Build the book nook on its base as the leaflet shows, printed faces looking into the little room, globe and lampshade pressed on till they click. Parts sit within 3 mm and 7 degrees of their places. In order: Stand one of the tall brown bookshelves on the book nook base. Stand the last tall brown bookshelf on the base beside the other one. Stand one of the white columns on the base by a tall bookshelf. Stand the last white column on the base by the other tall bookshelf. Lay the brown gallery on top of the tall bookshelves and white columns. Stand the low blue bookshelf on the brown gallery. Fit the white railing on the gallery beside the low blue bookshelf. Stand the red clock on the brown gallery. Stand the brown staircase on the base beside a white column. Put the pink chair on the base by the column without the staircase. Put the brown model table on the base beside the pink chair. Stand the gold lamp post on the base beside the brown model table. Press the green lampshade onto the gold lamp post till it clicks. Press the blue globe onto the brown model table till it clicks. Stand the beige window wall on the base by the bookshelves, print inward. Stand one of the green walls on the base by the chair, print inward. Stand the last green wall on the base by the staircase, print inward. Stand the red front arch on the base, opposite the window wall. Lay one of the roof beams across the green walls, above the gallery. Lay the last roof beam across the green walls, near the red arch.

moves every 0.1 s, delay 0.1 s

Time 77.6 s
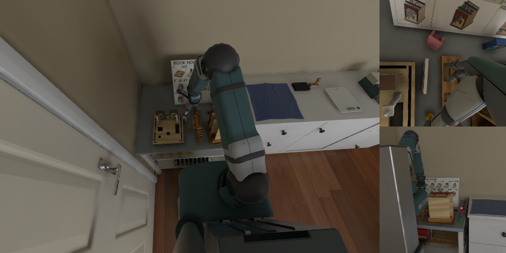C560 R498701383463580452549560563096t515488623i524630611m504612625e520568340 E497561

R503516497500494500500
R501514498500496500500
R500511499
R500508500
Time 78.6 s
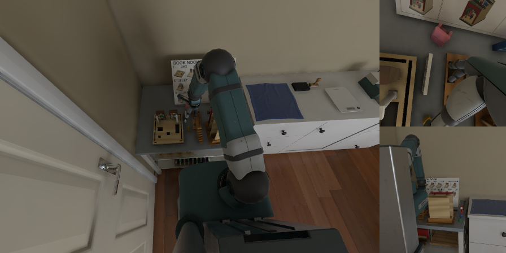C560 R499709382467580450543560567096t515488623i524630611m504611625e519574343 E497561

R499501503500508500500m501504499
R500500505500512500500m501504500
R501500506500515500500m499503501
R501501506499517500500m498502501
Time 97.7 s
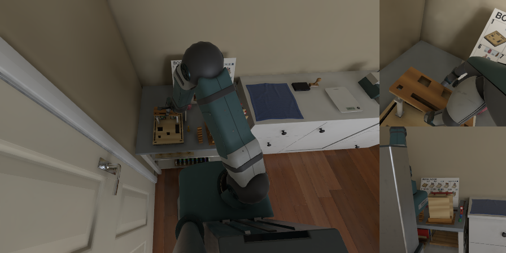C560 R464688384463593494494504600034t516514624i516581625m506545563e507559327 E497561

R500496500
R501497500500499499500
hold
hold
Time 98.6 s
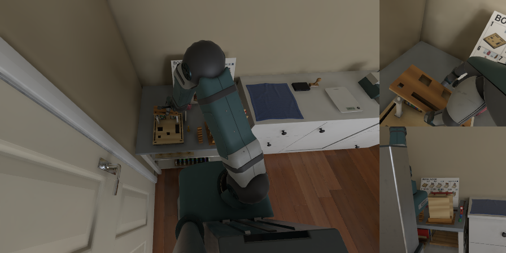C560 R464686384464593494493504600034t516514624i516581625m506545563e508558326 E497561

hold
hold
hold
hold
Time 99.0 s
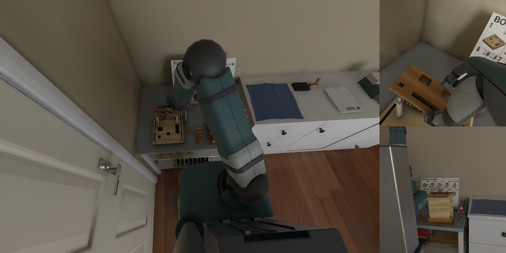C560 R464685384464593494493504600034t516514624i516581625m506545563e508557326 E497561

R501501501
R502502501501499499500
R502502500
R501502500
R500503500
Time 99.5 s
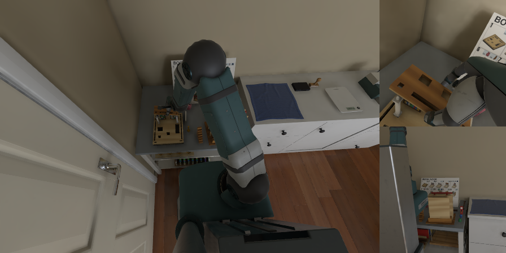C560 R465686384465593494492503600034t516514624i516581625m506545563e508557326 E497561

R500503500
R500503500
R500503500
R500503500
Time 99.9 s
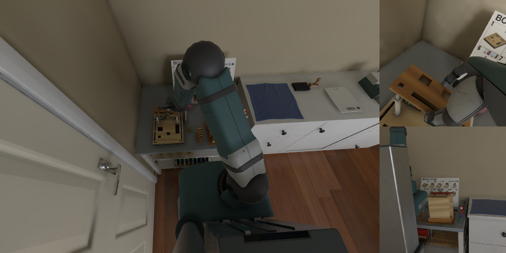C560 R465687384465593494492503600034t516514624i516581625m506545563e508558327 E497561

R500503500
R500503500
R499502500
R499502500
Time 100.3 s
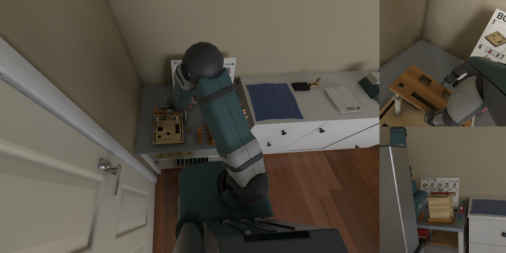C560 R465689384465593494492503600034t516514624i516581625m506545563e507559328 E497561

R499502499
R500502499
R500502500
hold
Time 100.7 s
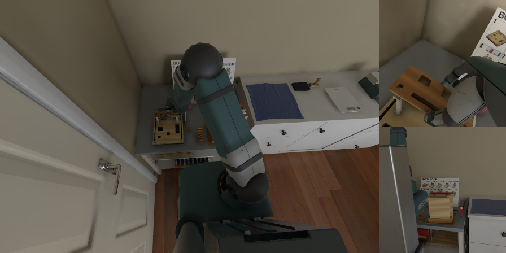C560 R464690384465593494492503600034t516514624i516581625m506545563e507560328 E497561

R500500500500500500500
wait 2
R499501500
R499502499500501501500
R499502499
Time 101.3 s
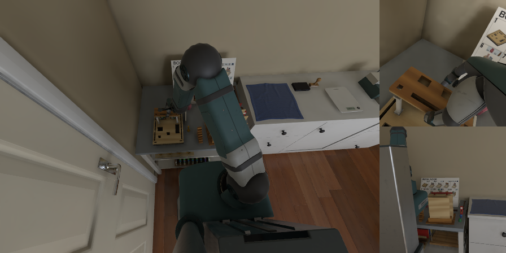C560 R464690384465593494492503600034t516514624i516581625m506545563e506561329 E497561

R500502500
R500502500
R500502500
R499502500
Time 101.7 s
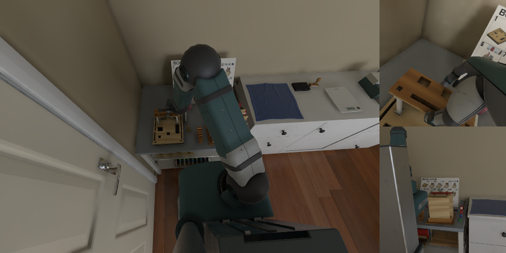C560 R464691384464593494493503600034t516514624i516581625m506545563e506561329 E497561

R500503500
R500502499
R500501499
hold
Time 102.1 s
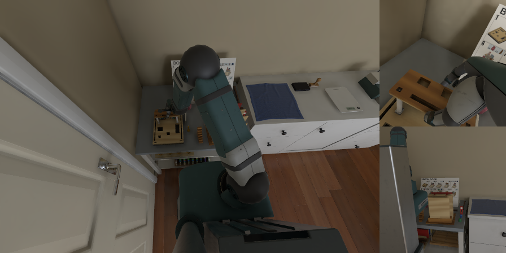C560 R464692384464593495493503600034t516514624i516581625m506545563e506562329 E497561

hold
Rt501515498i500486499
Rt500505500i500495500
Rt500499500i500501500
Rt500497500i501503500
R500501500t500495500i500505500
Rt500488500i500511500m500499505
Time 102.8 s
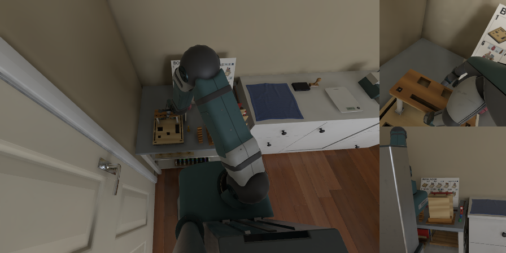C560 R464692384464593494493503600037t515512624i516583625m506545563e506562330 E497561

Rt500490500i500508500m500498507
Rt500494500i500504500m500498508
Rt500499500m500500506
Rm500501504
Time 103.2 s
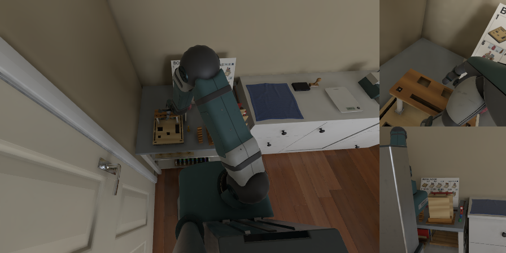C560 R464692384464593494493503600051t515502625i516592625m506543569e506562330 E497561

Rm500501503
hold
hold
hold
R500498500
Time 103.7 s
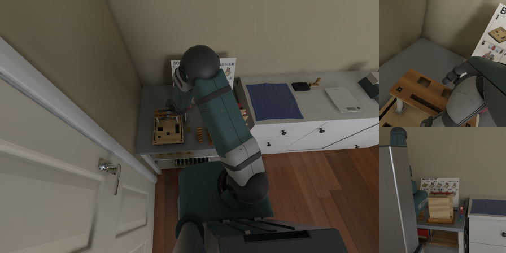C560 R464692384464593494493503600051t515502625i516592625m506544574e506562330 E497561

R500494500
R500488500
R500480500
R500476500
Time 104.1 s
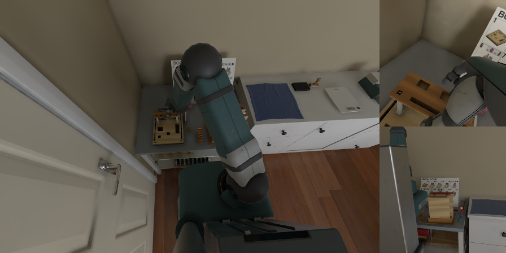C560 R464688384464593494493503600051t515502625i516592625m506544574e506560328 E497561

R500484499
hold
hold
hold
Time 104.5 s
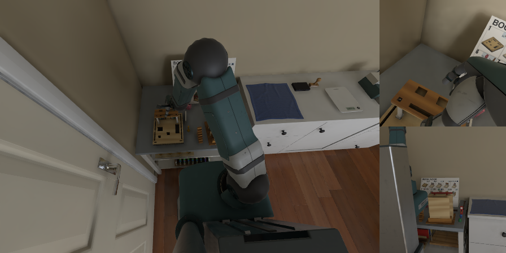C560 R464683384464593494493503600051t515502625i516592625m506544574e508555325 E497561

hold
Rt516508501i500508498m500500505
Rt545534494i503525492m498511532
Rt556559478i507535485m497554551
Rt538577459i509538478m498598530
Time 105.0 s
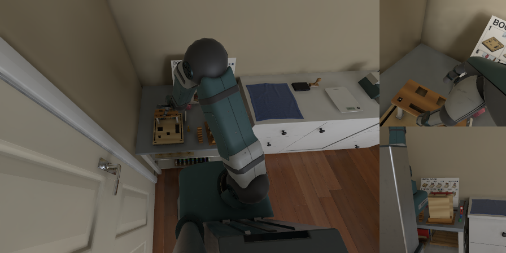C560 R464683384464593494493503600047t533510626i516601623m506543584e508555325 E497561

Rt500574454i508526483m500598495
Rt485548468i505513490m502561476
Rt482524484i502507493m501517488
Rt491506497i500498501m500497502
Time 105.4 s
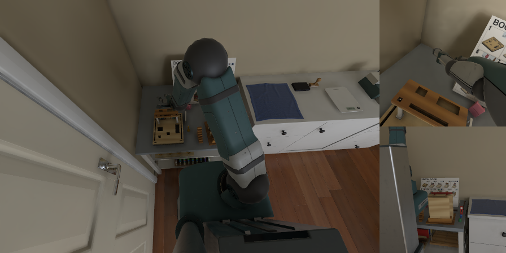C560 R464683384464593494493503600032t567596578i526639602m504647608e508556325 E497561

Rt499500501i498473511m500477513
Rt502496504i497450510m500455512
Rt503496504i498450502m501446502
Rt503496503i499467493m500458493
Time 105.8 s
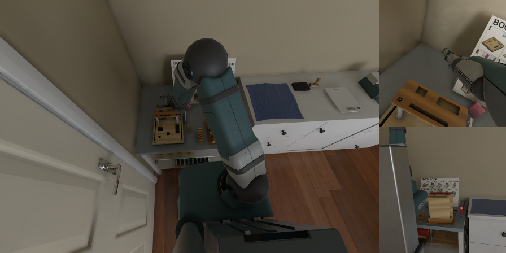C560 R464683384464593494493503600004t559601576i524614612m504626618e508556325 E497561

Rt505496501
Rt504497501m500493496
hold
Ri500491495m500490495
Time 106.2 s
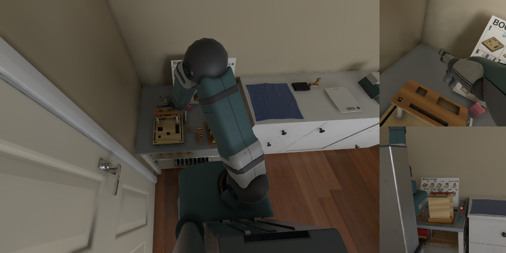C560 R464683384464593494493503600000t564597579i523581605m505585611e508556325 E497561

Ri500493495m500493495
Rt498501500i500493495m500493495
Rt497501500i499494497m500494497
Ri499494496m500493496
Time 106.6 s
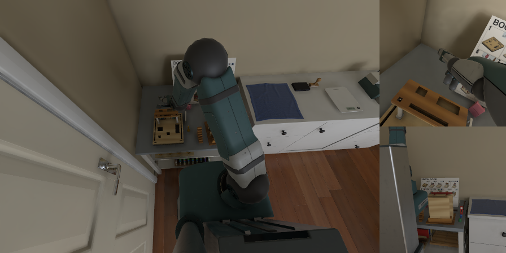C560 R464683384464593494493503600000t564596580i523573600m505577606e508556325 E497561

Rt501499500i500498500m500497500
hold
hold
Rt504493504
Rt502494503
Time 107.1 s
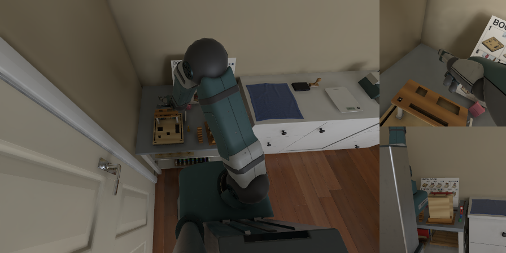C560 R464683384464593494493503600000t564596580i523570599m505572605e508556325 E497561

Rt508490504
Rt521479505
Rt521479505
Rt520477504
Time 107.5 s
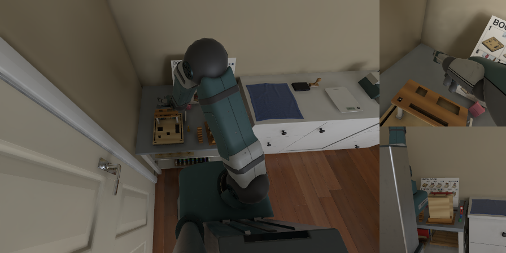C560 R464683384464593494493503600000t573585584i523570599m505572605e508556325 E497561

Rt514477502
Rt509479503
Rt505482504
Rt505484502
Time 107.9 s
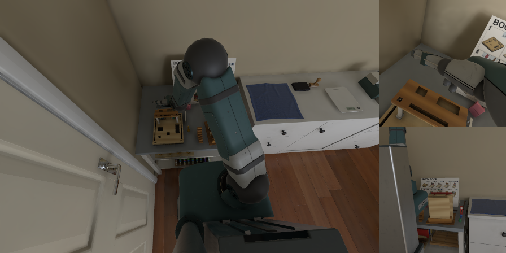C560 R464683384464593494493503600000t594556589i523570599m505572605e508556325 E497561

Rt504483501
Rt501482504
R501499501499501500500t499483504
R506495503496505502500t500484503
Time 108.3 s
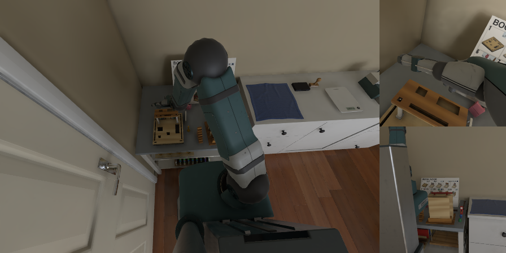C560 R464683384464593494493503600020t598536592i523570599m505572605e508556325 E497561

R512492505494511504500t498480503
R520495508491518507500t498479501
R525500510488523509500t496482502
R527503511487525509500t493483503
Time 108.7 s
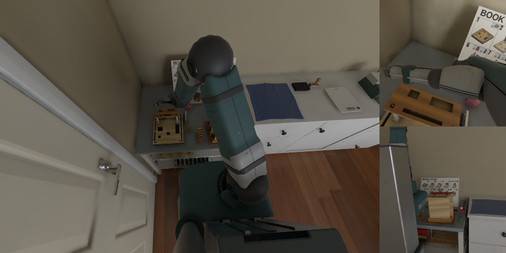C560 R468681386457590493509512599042t596514597i523570599m505572605e512554325 E497561

R527505512488525509500t492484503
R528506512489526509500t492488503
R529506512489526508500t493492504
R529505513489526508500t489495507
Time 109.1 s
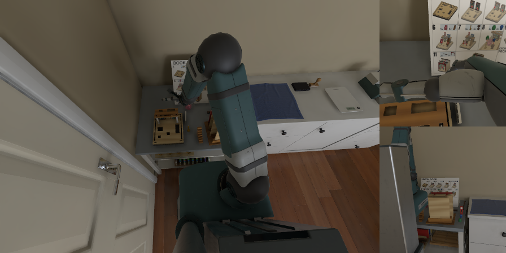C560 R479682391443582496542533585061t588495600i523570599m505572605e516554328 E497561

R529505513490526508500t487496508
R529506512490527507500t488498507
R529506512490527507500t488498506
R530506512491527507500t487498506
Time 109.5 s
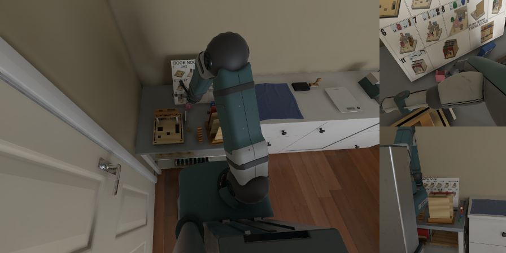C560 R490685397434575509566551555067t574489609i523570599m505572605e521556331 E497561

R530506513491528507500t486498506
R529506513491528506500t486498506
R529506512491527506500t486499505
R530506512492527505500t486500504
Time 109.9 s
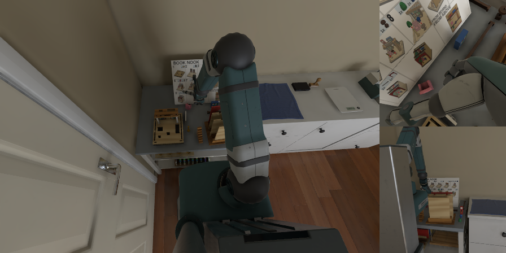C560 R503687403434570527575564516069t558486616i523570599m505572605e526558335 E497561

R530506513492528505500t487500504
R530507512492528505500t486500503
R529507512492528504500t486500502
R529506512492529504500t487500502
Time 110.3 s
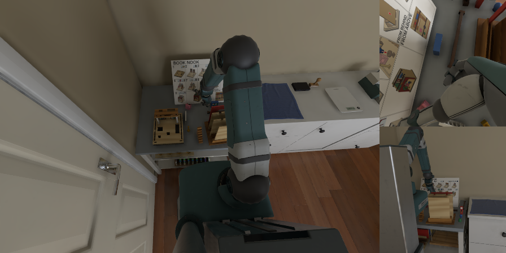C560 R516690409444570545568569477070t541486621i523570599m505572605e531562338 E497561

R530506512493529503500t486501501
R530507512493528503500t485501501
R530507512493528502500t487502500
R529509512493528502500t492501500
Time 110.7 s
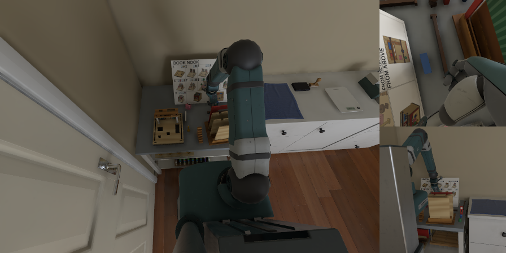C560 R529693414464574557547568443069t523487623i523570599m505572605e536567342 E497561

R526511511494527501500
R521513508495522501500
R515513506496515500500
R509508503498508500500
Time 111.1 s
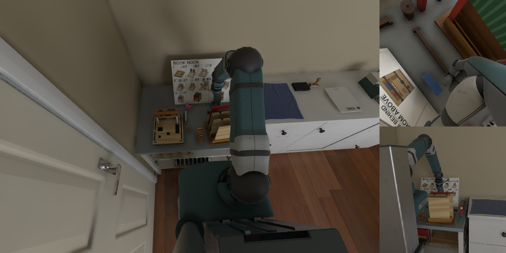C560 R541698419485579560519562424068t515488623i523570599m505572605e540575347 E497561

R503503501
hold
hold
hold
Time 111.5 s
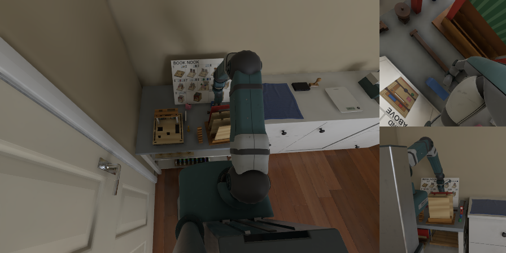C560 R544700420490580559514560421068t515488623i523570599m505572605e541578349 E497561

Rt500511502
Rt499520503
Rt497528504
Rt497525502
Rt500524500
